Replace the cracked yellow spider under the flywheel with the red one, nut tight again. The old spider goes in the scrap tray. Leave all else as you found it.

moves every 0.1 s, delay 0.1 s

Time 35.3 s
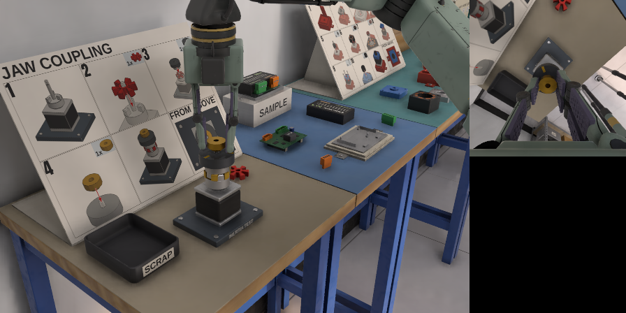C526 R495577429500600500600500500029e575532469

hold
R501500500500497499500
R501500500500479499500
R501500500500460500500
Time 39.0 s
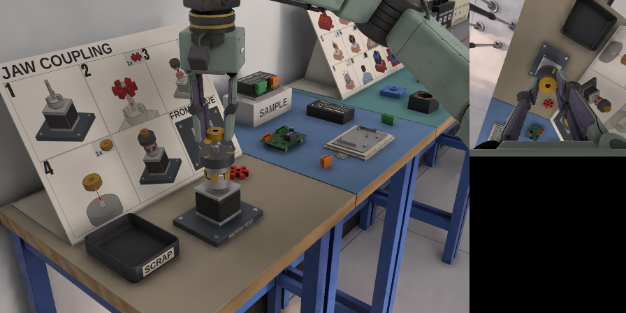C526 R495573425500600500403500524028e569539469

R498503473500518500500
R497504473500519500500
R497505473500519500500
R498507475499518500500
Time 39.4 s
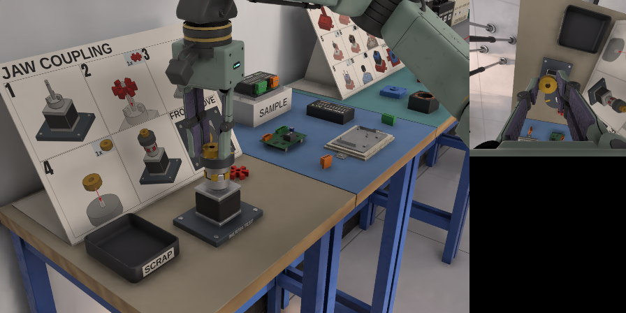C526 R494574413500600500413500550028e565533465

R498510475499518500500e487501495
R498513477500518500500e484507496
R498519479500518500500
R498525482500518501500e487511498
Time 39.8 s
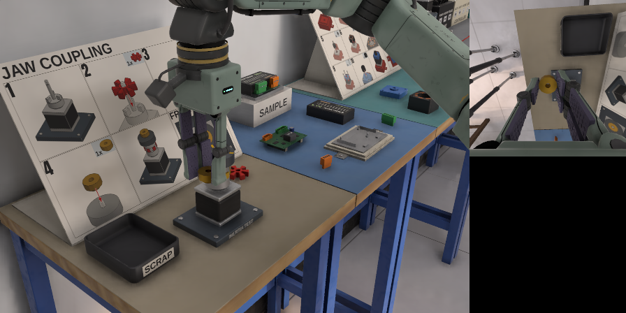C526 R493579402500600500430500572028e559533462

R499534487500516501500e487523503
R499543491499515500500e490523504
R499545496499513500500e495517504
R500543499500511500500e497515505
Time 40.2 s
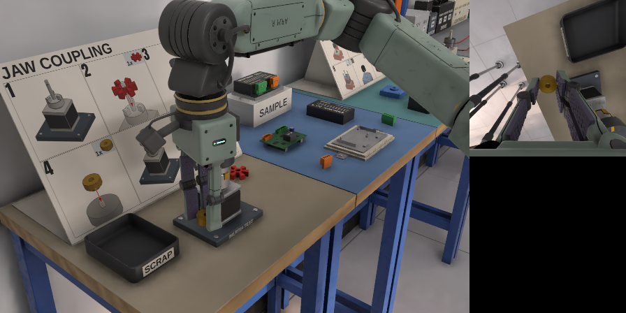C526 R492594396500600500451500587028e554540462

R501532500500507501500e498514504
R500521500500504501500e499509502
R500515500
R500510500
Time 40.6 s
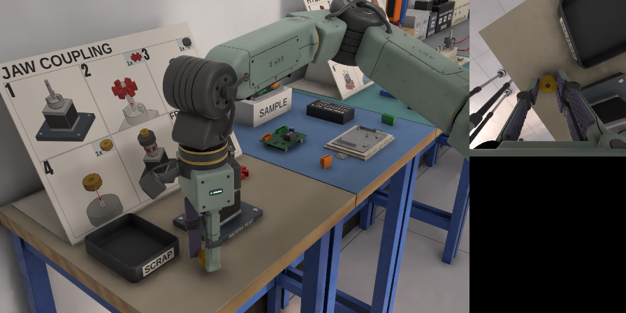C526 R492609396500600500462500592028e552546464

R500505500
hold
hold
R500501500500500500516
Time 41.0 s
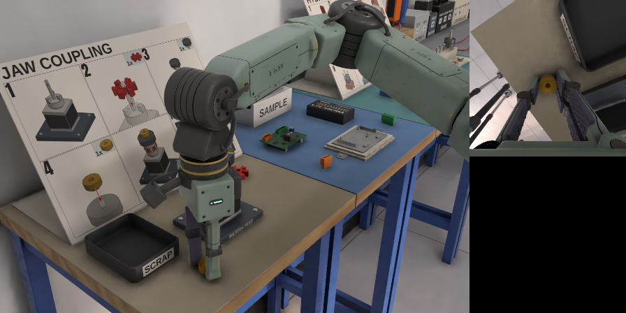C526 R492611396500600500462500592028e552547464

hold
hold
hold
hold
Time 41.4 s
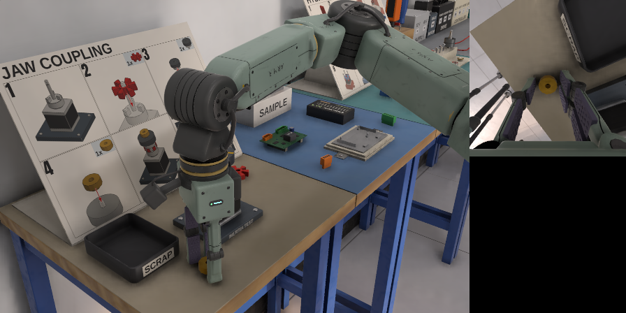C526 R492612396500600500462500592044e552547464

hold
R500494500
R500485500
R500472501500502500536
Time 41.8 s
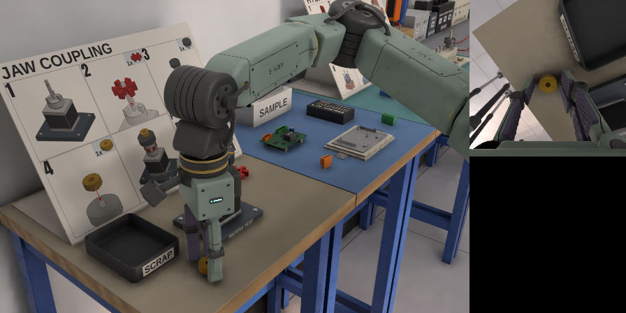C526 R492610396500600500462500592044e552546464

R500460500500506502500
R500451500500510504500e509478497
R500448501500512505500e506489499
R500451507500514505500e509491501
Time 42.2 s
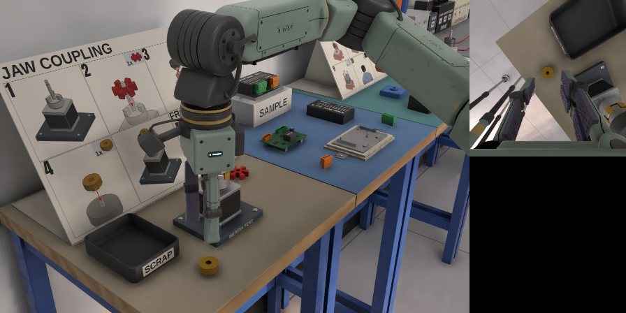C526 R492591396495600500472498596044e555539463

R501460514500516506500
R502469523500517507500
R503479529500517507500
R503488534500518507500
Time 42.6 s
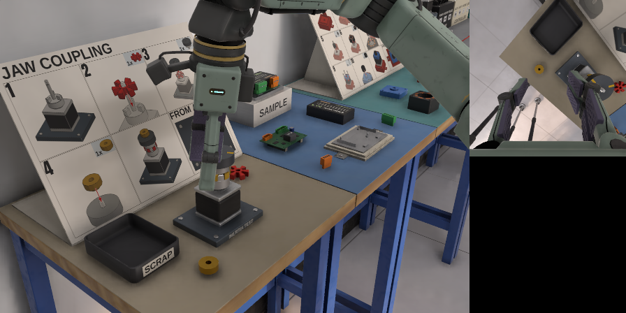C526 R493575403485599502496497600071e563533464

R504494537500518507500
R505498541500518507500
R505500541500517507500
R504505534500514506500
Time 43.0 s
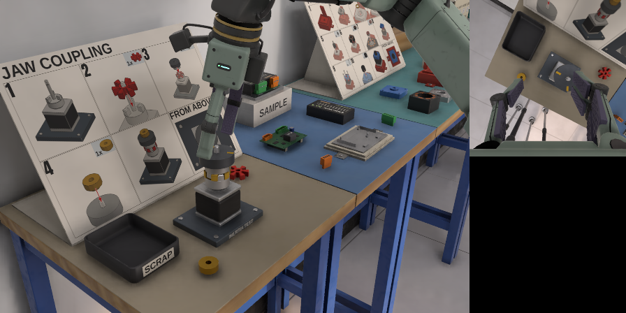C526 R495572420476597507523499597080e578532469

R502511522500509503500
R501511510500505501500e506508505
R500506503
hold
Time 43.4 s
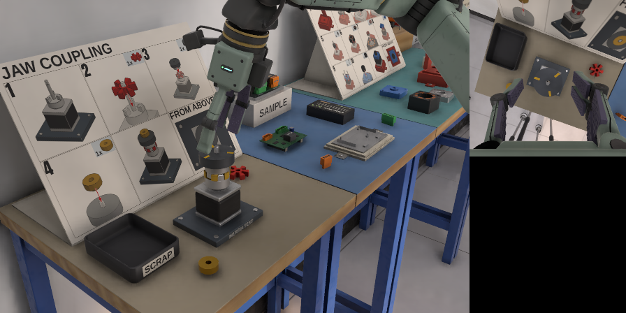C526 R496576428473596510535501594080e586535472

R500500500
hold
R500503500
R500508500
R500514500
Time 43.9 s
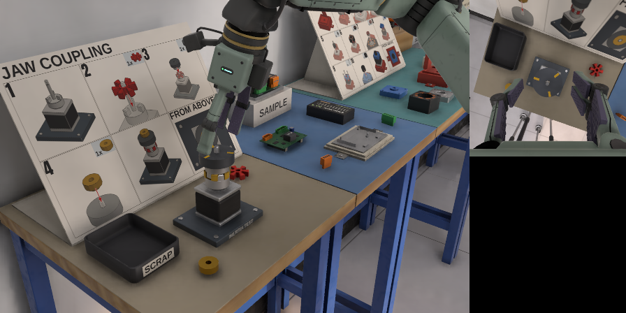C526 R496576428473596510535500594080e585536473

R500516500
R500515500
R500512500
R500507500
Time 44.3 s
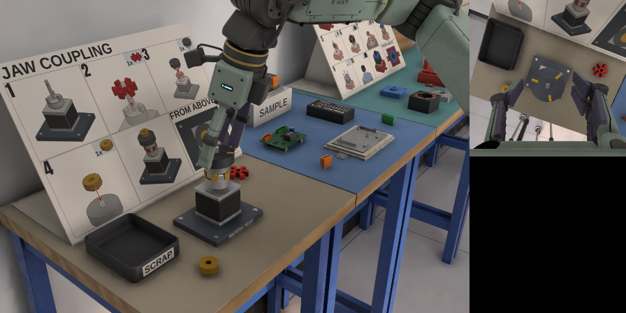C526 R496583428473596510535500594080e586538474

R500503500
hold
hold
R500499500500500500465
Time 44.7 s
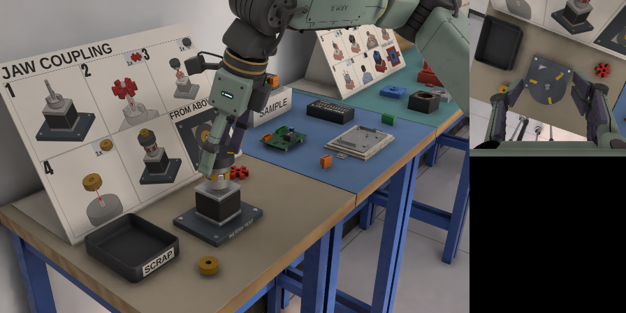C526 R496585428473596510535500594080e586539474

hold
R500500500
hold
hold
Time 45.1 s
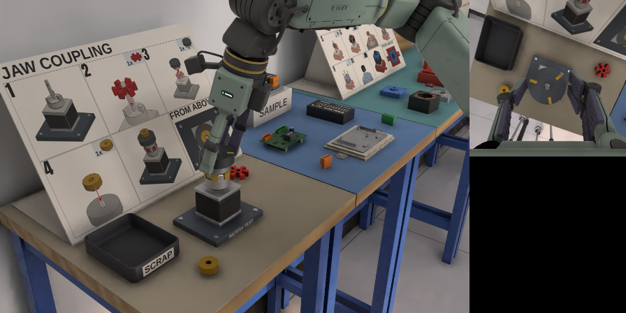C526 R496585428473596510535500594064e586539474

hold
hold
hold
R500497500
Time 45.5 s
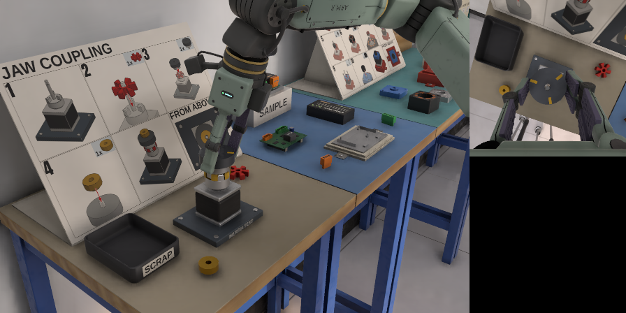C526 R496585428473596510535500594058e586539474

R500492500
R500486500
R500481500
R500476500
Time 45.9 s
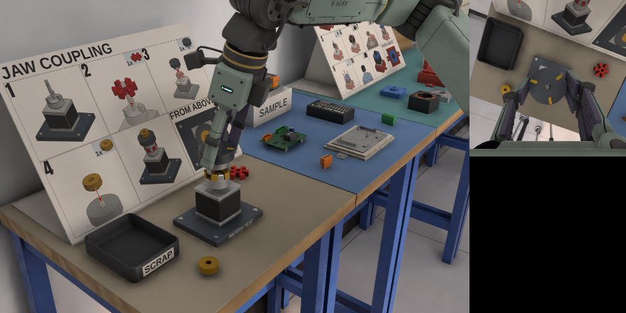C526 R496582428473596510535500594058e586538473

R500474500
R500476500
R500481500
R500488500
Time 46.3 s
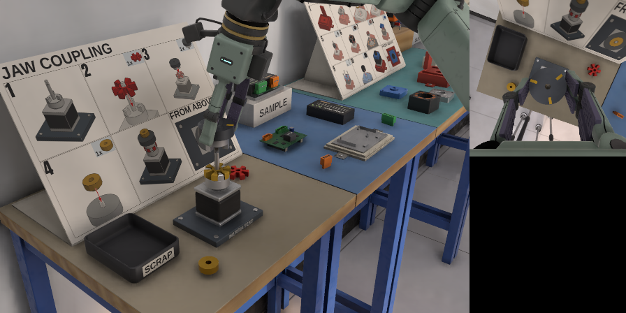C526 R496572428473596510535500594058e586533472

hold
hold
hold
R507499505500501501500
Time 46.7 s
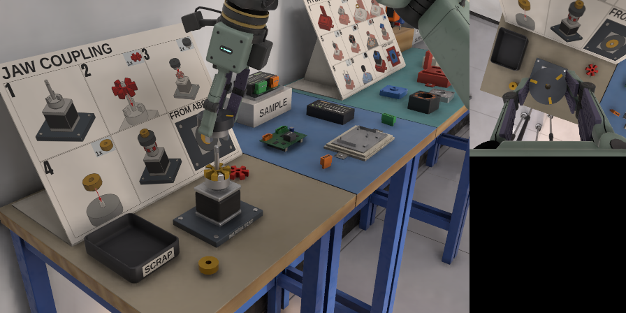C526 R496569428473596510535500594058e585532471

R516500511500502501500
R526502518500503500500e528511507
R533504524500504499500
R537507527500504500500
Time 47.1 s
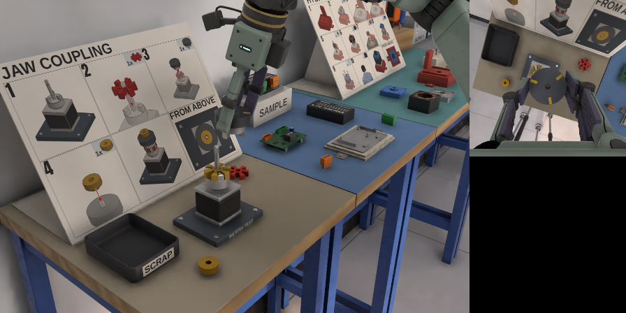C526 R504570434472596511538500592058e593535473

R538512527500504500500
R535523525500505499500
R528533520500505499500
R517542512
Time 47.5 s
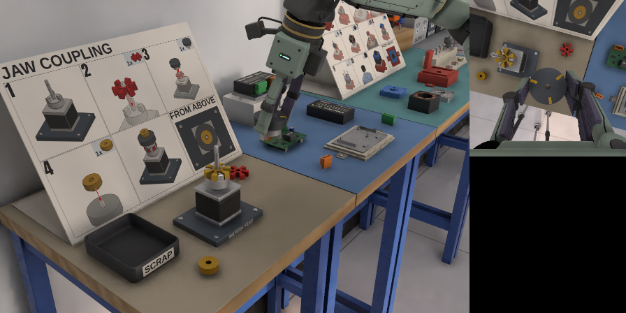C526 R519578446473596513545500589058e612543475

R507545505500502500500e511526504
R503545501500502500500
R501540499500502500500
R500528499
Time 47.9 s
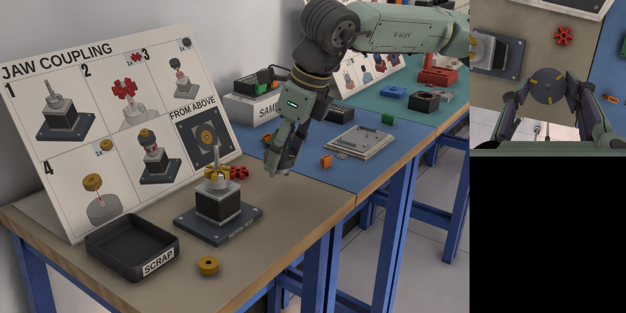C526 R523598448474596514547500588058e620554476

R500518500
R500512500
R500508500
R501504500
